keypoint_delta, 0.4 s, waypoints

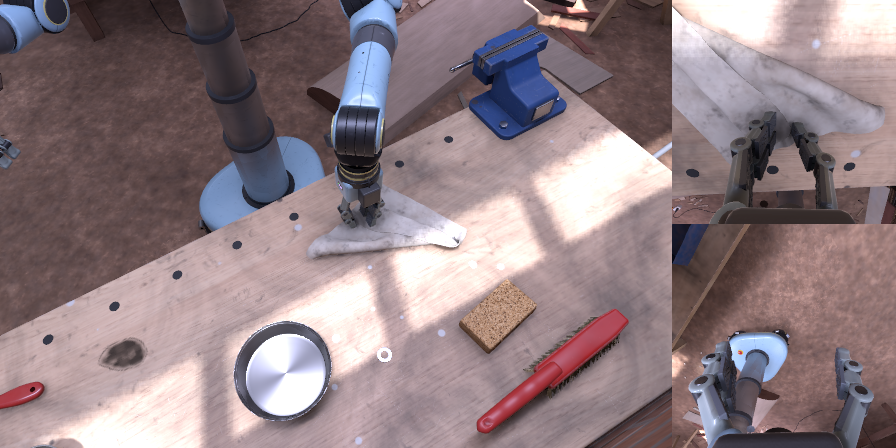R -753 646 602, 0 100 0, -96 0 28, 104. L -22 733 468, -4 100 -2, -90 -4 -43, 20. Camera 1626, -8 85 53, 100 9 0

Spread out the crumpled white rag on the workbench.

R500500500 L497500499491500496504501503
